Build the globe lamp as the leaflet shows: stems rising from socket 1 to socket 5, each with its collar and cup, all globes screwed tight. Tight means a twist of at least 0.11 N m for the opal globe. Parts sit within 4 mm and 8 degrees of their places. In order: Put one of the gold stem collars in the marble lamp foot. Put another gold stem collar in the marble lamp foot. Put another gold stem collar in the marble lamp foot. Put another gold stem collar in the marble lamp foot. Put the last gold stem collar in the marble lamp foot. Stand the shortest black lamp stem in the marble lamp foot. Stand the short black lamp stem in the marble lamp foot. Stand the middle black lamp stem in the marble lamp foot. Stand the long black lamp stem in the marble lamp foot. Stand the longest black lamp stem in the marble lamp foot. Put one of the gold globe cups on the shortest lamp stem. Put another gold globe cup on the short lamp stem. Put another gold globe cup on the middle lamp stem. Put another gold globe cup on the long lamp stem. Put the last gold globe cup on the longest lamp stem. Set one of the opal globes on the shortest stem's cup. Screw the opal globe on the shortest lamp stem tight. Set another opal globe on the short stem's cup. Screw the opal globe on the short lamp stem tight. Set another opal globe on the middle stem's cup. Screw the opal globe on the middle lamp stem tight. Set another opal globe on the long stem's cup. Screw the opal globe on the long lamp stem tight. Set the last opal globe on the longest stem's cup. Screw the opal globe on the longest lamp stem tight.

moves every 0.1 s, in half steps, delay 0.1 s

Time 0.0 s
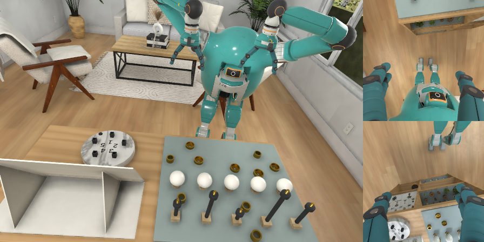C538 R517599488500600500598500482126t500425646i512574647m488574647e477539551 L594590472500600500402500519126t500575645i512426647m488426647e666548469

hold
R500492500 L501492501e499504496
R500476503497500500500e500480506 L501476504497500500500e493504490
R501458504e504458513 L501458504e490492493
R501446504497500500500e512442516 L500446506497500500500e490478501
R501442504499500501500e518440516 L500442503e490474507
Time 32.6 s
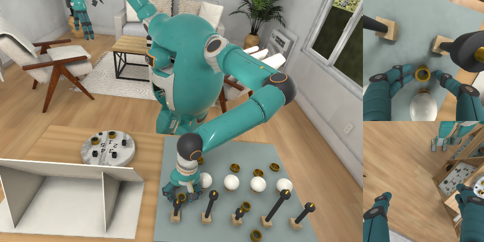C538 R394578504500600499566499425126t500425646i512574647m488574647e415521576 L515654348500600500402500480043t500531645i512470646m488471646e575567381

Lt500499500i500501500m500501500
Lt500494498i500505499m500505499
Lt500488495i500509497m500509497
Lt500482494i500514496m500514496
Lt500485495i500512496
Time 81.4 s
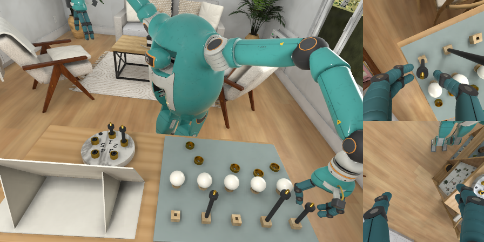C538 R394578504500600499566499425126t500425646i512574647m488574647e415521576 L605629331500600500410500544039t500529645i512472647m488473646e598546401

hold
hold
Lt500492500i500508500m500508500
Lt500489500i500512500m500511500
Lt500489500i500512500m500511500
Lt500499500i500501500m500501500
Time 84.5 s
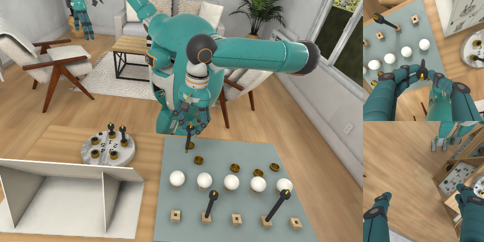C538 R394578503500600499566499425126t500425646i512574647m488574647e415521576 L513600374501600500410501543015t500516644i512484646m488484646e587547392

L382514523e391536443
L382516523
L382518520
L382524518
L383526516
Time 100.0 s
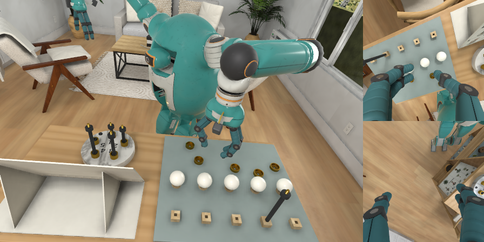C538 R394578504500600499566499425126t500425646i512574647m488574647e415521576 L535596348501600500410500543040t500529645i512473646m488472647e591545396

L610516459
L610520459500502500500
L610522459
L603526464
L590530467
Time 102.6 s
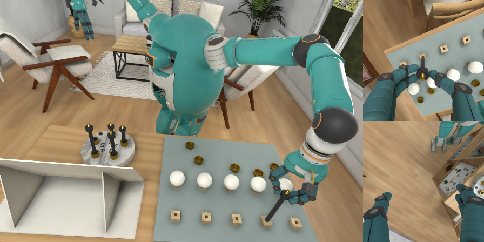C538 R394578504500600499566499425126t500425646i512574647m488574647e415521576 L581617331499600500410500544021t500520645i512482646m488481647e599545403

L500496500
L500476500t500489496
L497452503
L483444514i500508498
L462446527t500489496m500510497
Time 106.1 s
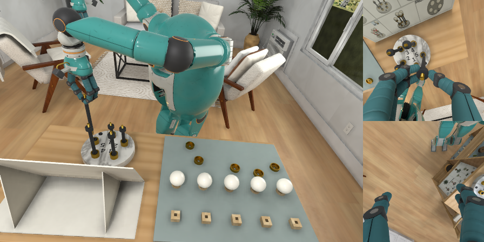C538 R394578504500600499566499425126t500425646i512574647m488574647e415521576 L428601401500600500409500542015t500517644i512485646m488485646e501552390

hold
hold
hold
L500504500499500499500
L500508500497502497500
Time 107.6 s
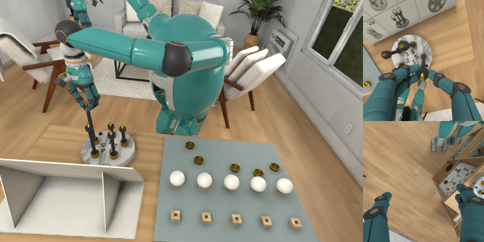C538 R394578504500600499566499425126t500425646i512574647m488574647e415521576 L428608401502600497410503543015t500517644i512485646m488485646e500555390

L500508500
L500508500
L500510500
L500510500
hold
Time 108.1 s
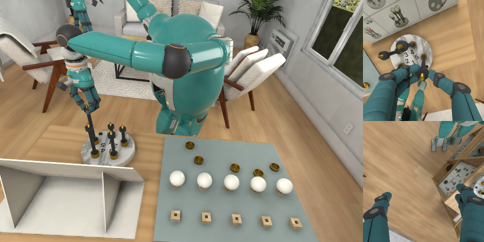C538 R394578504500600499566499425126t500425646i512574647m488574647e415521576 L428611401502600497410503543015t500516644i512485646m488485646e500557389

hold
Lt500493498i500506498m500506498
L500500500t500501500i500501500m500501500
L500498500t500502500i500498500m500498500
L500494500t500502500i500497500m500497500
L500478500t500503500i500496500m500496500
L500462500t500508500i500491500m500491500
L500448500t500515500i500484500m500484500
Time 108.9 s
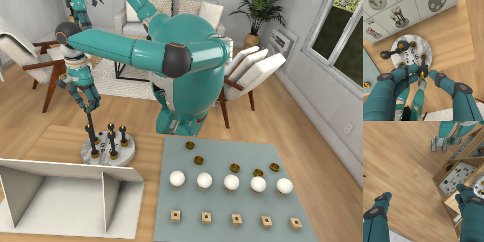C538 R394578503500600499566499425126t500425646i512574647m488574647e415521576 L428608401502600497410503543022t500520645i512481646m488481647e500556390

L500444500m500486500
L500452500
L500466500t500504500i500496500
L500482500
hold
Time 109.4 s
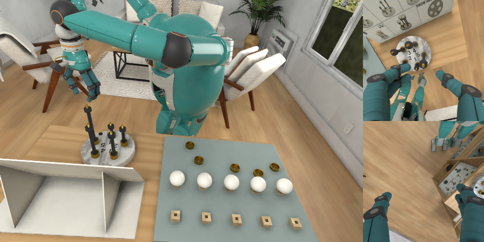C538 R394578504500600499566499425126t500425646i512574647m488574647e415521576 L428596401502600497410503543051t500534645i512466646m488466647e500550392

hold
hold
B500496503
B501490509
B502483515
B503477519
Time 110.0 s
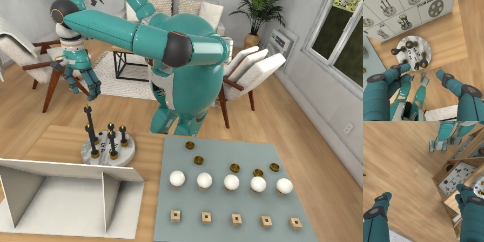C538 R393578503500600499567499426126t500425646i512574647m488574647e413521576 L428596401502600497409503542052t500535645i512466646m488466647e499549393

L497500503 B504473523
B504470526
B504467528
B504467529
B504468528
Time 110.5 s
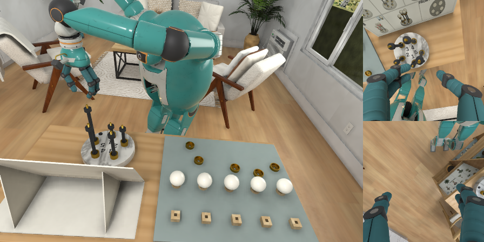C538 R380578503500600499574499433126t500425646i512574647m488574647e395521577 L426596405502600497405503532052t500535645i512466646m488466647e498549402

B504471525
B503475522
B503480518
B502486512
B501492506
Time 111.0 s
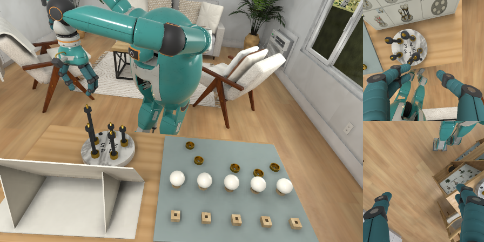C538 R370578501500600499580499439126t500425646i512574647m488574647e377521576 L423596407502600498403503524052t500535645i512466646m488466647e496549412

hold
hold
hold
hold
hold
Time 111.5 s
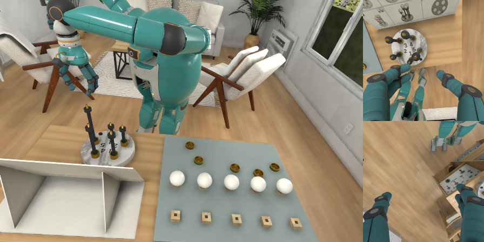C538 R370578501500600499580499440126t500425646i512574647m488574647e375521576 L424596407502600498403503524052t500535645i512466646m488466647e495549413

L523510501
L550522500
L576536499
L595544501501498501500
L605548500
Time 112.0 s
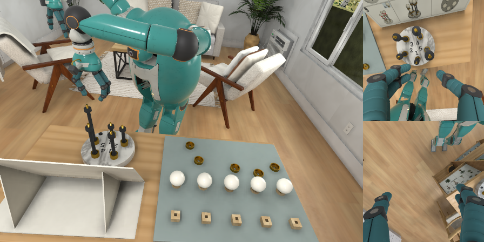C538 R369578501500600499580499440126t500425646i512574647m488574647e375521576 L433600408502600497403503524052t500535645i512466646m488466647e506551409

L605548500
L606550502501498499500
L608550500
L608550500501498501500
L608550500
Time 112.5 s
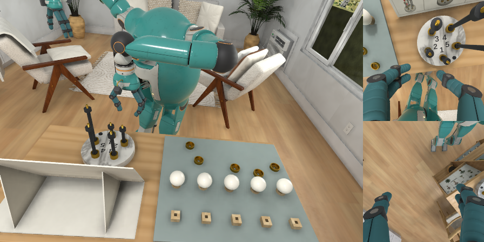C538 R369578501500600499580499440126t500425646i512574647m488574647e375521576 L466615408501600498402502522052t500535645i512466646m488466647e536557406

L608550500
L608552500501498499500
L606550502
L608552500
L605552500501498501500
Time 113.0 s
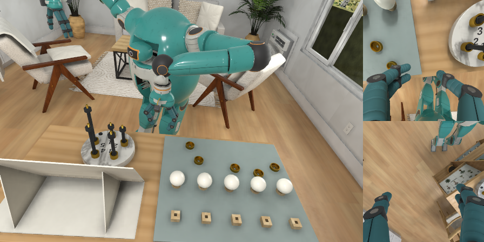C538 R369578501500600499580499440126t500425646i512574647m488574647e375521576 L496629409501600499402501521052t500535645i512466646m488466647e565557416

L603554502
L595556501
L582556500
L558552500
L534542501500498500500
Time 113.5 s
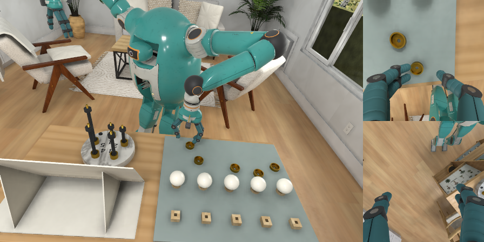C538 R369578501500600499580499440126t500425646i512574647m488574647e375521576 L521645409500600500402500520052t500535645i512466646m488466647e582552431

L516522499
hold
L500500500
hold
L499500501
L498504507501500499500
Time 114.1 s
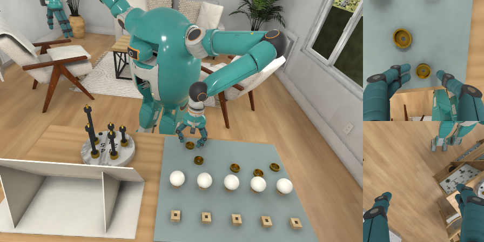C538 R369578501500600499580499440126t500425646i512574647m488574647e375521576 L524649409500600500402500519052t500535645i512466646m488466647e584552432

L501508513
L501516510
L500522503
L500522500
L500516500
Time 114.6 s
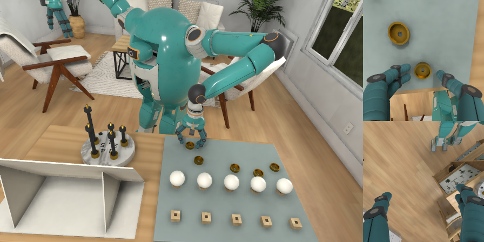C538 R369578501500600499580499440126t500425646i512574647m488574647e375521576 L524653411500600500402500519052t500535645i512466646m488466647e583553431

L500510500
hold
hold
hold
L500500500500502500500t500492500i500508500m500508500
Lt500489500i500512500m500512500
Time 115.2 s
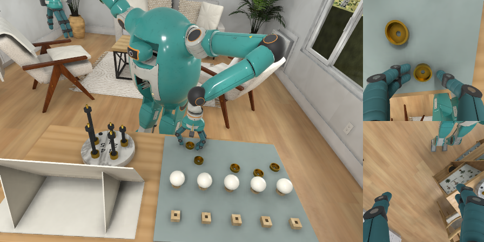C538 R369578501500600499580499440126t500425646i512574647m488574647e375521576 L524654411501600500402500519052t500535645i512466646m488466646e582554430

Lt500489500i500512500m500512500
L500500500500498500500t500492500i500507500
Lt500495499i500504499m500504499
Lt500488496i500509497m500509497
L500502500t500480492i500515495m500515495
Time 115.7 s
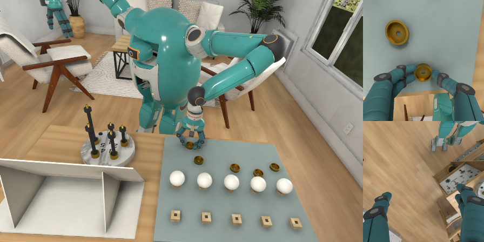C538 R369578501500600499580499440126t500425646i512574647m488574647e375521576 L524654411501600500402501519031t500524645i512477647m488477647e582554430

L500498500t500480492m500515495
L497476500t500480492i500516495m500516495
L489452500t500481493
L467434500500496500500
L441424501500494500500m500516495
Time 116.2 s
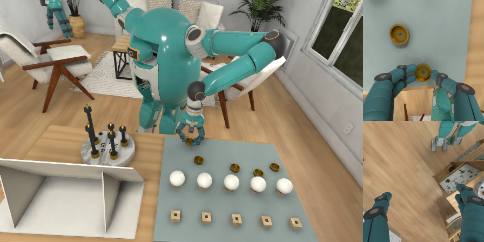C538 R369578501500600499580499440126t500425646i512574647m488574647e375521576 L522647411501600500402501518027t500522644i512478646m488478646e583552431

L419426502501492501500
L408432501501492501500e446510452
L401440500500492500500
L397444501500492500500
L394454501500492500500
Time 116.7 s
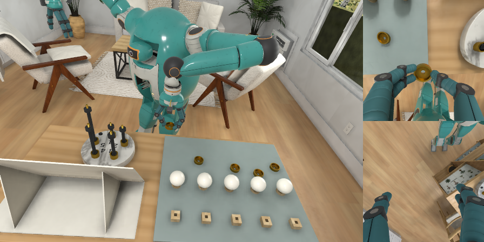C538 R369578501500600499580499440126t500425646i512574647m488574647e375521576 L498628411500600500401500511027t500522644i512479646m488478646e573554421

L390460499500492500500
L388470501500492500500
L387478502500492500500
L384490502500492500500
L385500501501492501500
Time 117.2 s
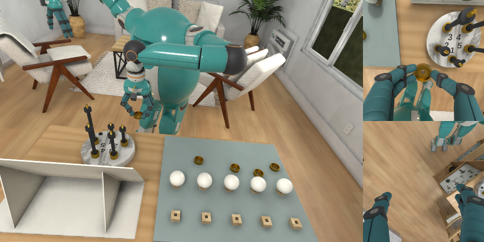C538 R369578501500600499580499440126t500425646i512574647m488574647e375521576 L467620411501600500400501503027t500522644i512478646m488478646e544558407

L394512501500494503500e396510491
L408520501499494501500
L438526501
L465530500499498501500
L486522500499498501500
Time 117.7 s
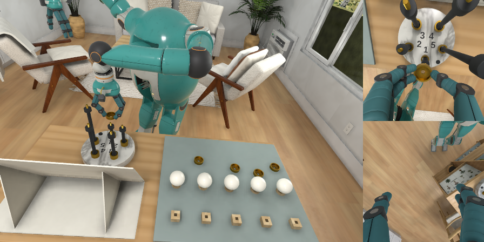C538 R369578501500600499580499440126t500425646i512574647m488574647e375521576 L444624412501600501400501498027t500522644i512478646m488478646e518562405

hold
hold
hold
L500502500
L500506500
L501508501
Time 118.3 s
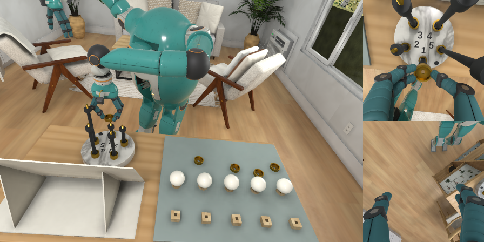C538 R369578501500600499580499440126t500425646i512574647m488574647e375521576 L442626412500600500400500497027t500522644i512478646m488478646e516564405

L501510501
L503510500
L503510500
L500510500
L500510500
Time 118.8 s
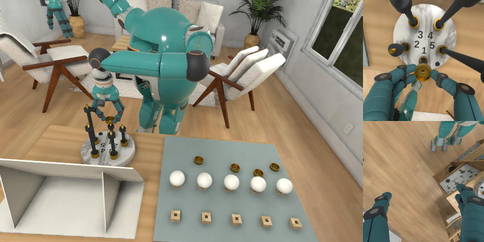C538 R369578501500600499580499440126t500425646i512574647m488574647e375521576 L443629412500600500400500497027t500522644i512478646m488478646e517565405

L500510500
L500510500
L500512500
L500512500
L500510500
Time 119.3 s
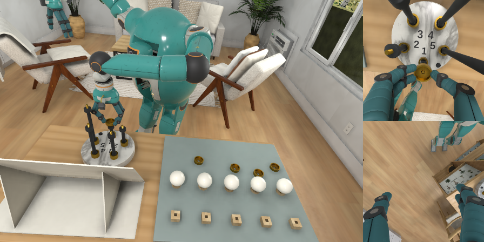C538 R369578501500600499580499440126t500425646i512574647m488574647e375521576 L443632412500600500400500497027t500522644i512478646m488478646e516567405

L500510500
L500508500
L500504500
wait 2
Lt500490497i500508498m500508498
L500498500t500500501i500501500m500501500
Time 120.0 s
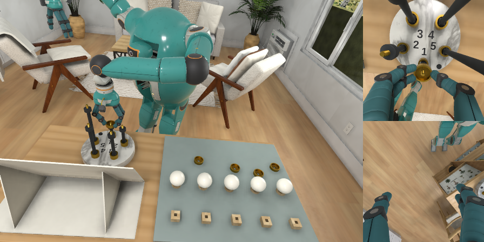C538 R369578501500600499580499440126t500425646i512574647m488574647e375521576 L443634412500600500400500497027t500522644i512478646m488478646e516568405

L500496500t500501500i500499500m500499500
L500492500t500502500i500497500m500497500
L503476500t500503499i500496500m500496500
L510460502t500508500i500491500m500491500
L530462502t500510500i500490500m500490500
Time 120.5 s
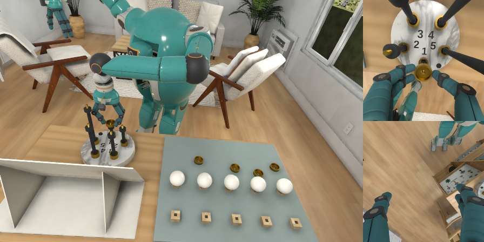C538 R369578501500600499580499440126t500425646i512574647m488574647e375521576 L443633412500600500400500497033t500525645i512476646m488475646e517567405

L555474503t500507500m500493500
L583490504500498500500t500504500i500496500
L605504503
L613516503
L613520503501498499500
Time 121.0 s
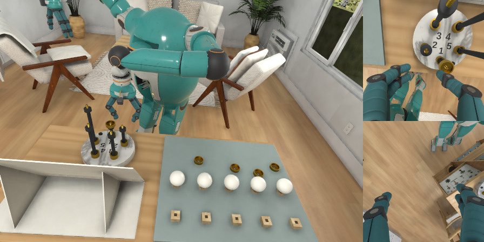C538 R369578501500600499580499440126t500425646i512574647m488574647e375521576 L461626413500600500400500496051t500535645i512466646m488467646e535562405

L612522496
L611524489500498500500
L609526482
L610526474
L606526464
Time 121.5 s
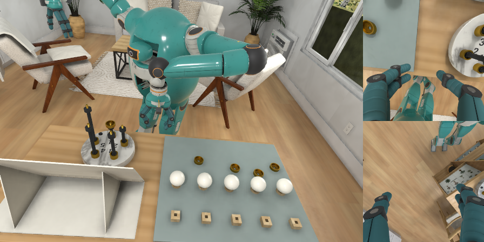C538 R369578501500600499580499440126t500425646i512574647m488574647e375521576 L492633411500600500400500495051t500535645i512466646m488466646e565559415

L602526454501498499500
L598526446
L592528443500498500500
L587534446
L575538454
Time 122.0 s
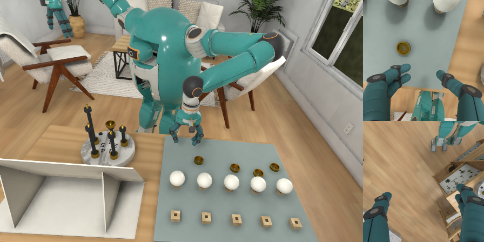C538 R369578501500600499580499440126t500425646i512574647m488574647e375521576 L520640398500600501400500494051t500535645i512466646m488466646e581552429

L550538469
L529534481
L512520492
hold
hold
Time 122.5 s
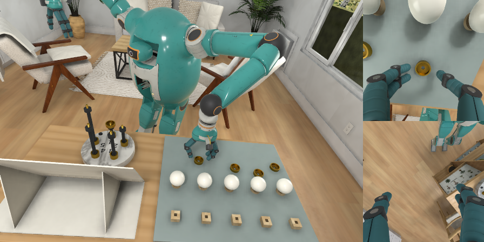C538 R369578501500600499580499440126t500425646i512574647m488574647e375521576 L532649391500600501400500493051t500535645i512466646m488466646e583553430

L499514501497498500500
L499526501
L499526501
L500520500
L500512500
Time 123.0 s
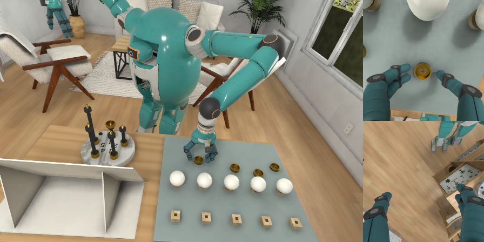C538 R369578501500600499580499440126t500425646i512574647m488574647e375521576 L532653391500600500400500493051t500535645i512466646m488466646e582555429

hold
hold
hold
L500502500500502500500t500492500i500508500m500508500
Lt500489500i500512500m500512500
Lt500489500
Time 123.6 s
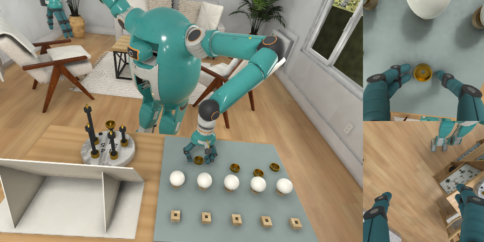C538 R369578501500600499580499440126t500425646i512574647m488574647e375521576 L532654391500600500400500493051t500535645i512466646m488466646e582555429

L497502500500498500500t500490500i500510500m500511500
Lt500495499i500503499m500503499
Lt500489496i500508497m500508497
L500502500t500481492i500514495m500514495
L500498500t500481492i500515495m500515495
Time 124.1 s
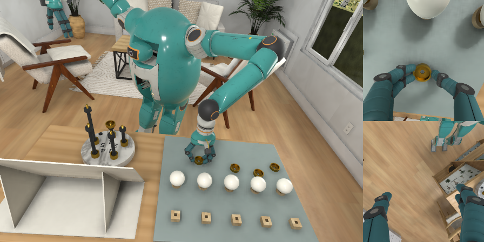C538 R369578501500600499580499440126t500425646i512574647m488574647e375521576 L532654391501600500400501492031t500524645i512477647m488476647e582555429

L496476501t500483494i500514496m500514496
L486452502t500488496i500510497m500511497
L459438506500504500500
L429434509500506500500
L405438513500506500500t500487496e466502466
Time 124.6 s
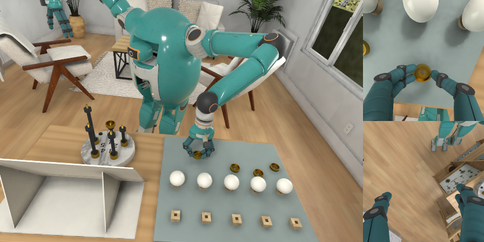C538 R369578501500600499580499440126t500425646i512574647m488574647e375521576 L528646392500600499400500493028t500522644i512478646m488477646e582553430

L395442514500508500500e455508458
L388446515500508500500e442514450
L388454518503506500500
L388456515501506501500
L386456516500508500500
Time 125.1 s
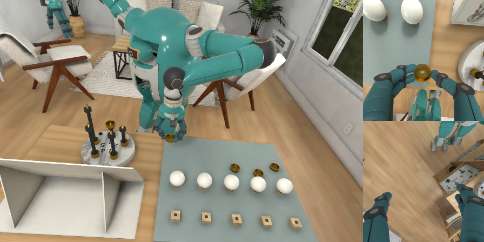C538 R369578501500600499580499440126t500425646i512574647m488574647e375521576 L499630396500600499400500500028t500523645i512478646m488477646e568556418

L383456516500508500500
L386460516500508500500
L393468515500506500500
L403478514500506500500
L429496509
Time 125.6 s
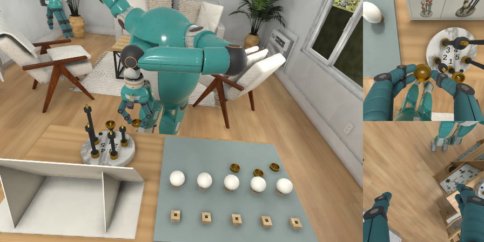C538 R369578501500600499580499440126t500425646i512574647m488574647e375521576 L468619400501600500400501507028t500522645i512478646m488477646e542559407

L456512506500504503500
L480512502
L496504501
hold
hold
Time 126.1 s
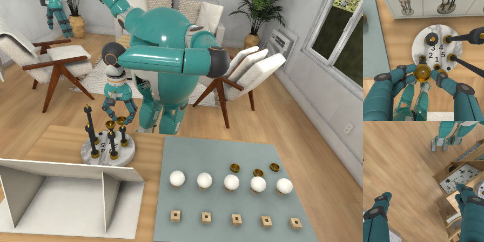C538 R369578501500600499580499440126t500425646i512574647m488574647e375521576 L457620401500600500400500510028t500522645i512478646m488477646e531561405

hold
L500504500
L500508500500500497500e494496500
L500510500
L499510499501500499500
L500510500
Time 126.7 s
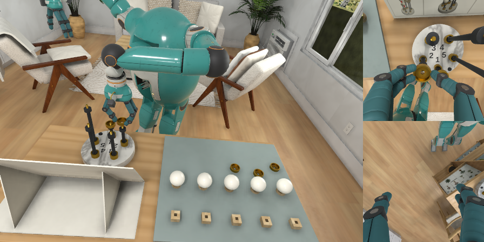C538 R369578501500600499580499440126t500425646i512574647m488574647e375521576 L457621401501600500400501510028t500522645i512478646m488477646e531561405

L500510500501500499500
L500510500
L500510500
L500510500
L500510500
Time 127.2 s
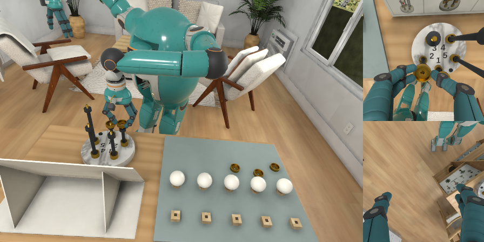C538 R369578501500600499580499440126t500425646i512574647m488574647e375521576 L457624401502600501400501510028t500522645i512478646m488477646e530562405

L500512500
L500512500
L500510500
L500510500
hold
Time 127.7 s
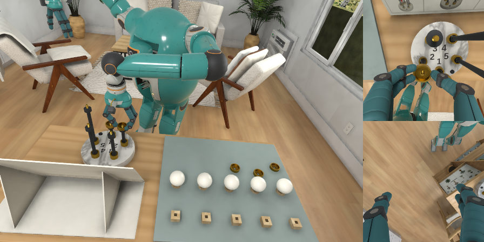C538 R369578501500600499580499440126t500425646i512574647m488574647e375521576 L457627401502600501400501510028t500522645i512478646m488477646e530563405

hold
Lt500489497i500508498m500509498
L500500500t500496499i500503499m500503499
L501498501t500501500i500499500m500499500
L503492500t500502500i500498500m500498500
L504476499t500503500i500497500m500497500
L511460498t500504500i500496500m500496500
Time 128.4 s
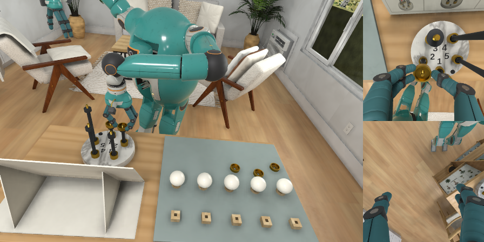C538 R369578501500600499580499440126t500425646i512574647m488574647e375521576 L457627401502600501400502510031t500524645i512477646m488476646e530563405

L536462494t500509500i500491500m500492500
L564476489
L592494484500498500500t500506500i500493500
L612506482t500503500
L618514482500498500500i500498501
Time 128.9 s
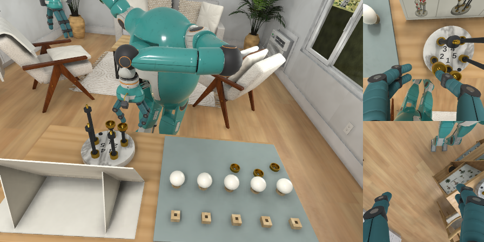C538 R369578501500600499580499440126t500425646i512574647m488574647e375521576 L470620399501600500400501509049t500533645i512468646m488467646e544559407

L618518482
L617522484m500499501
L618524482500498500500
L617524481
L617522481
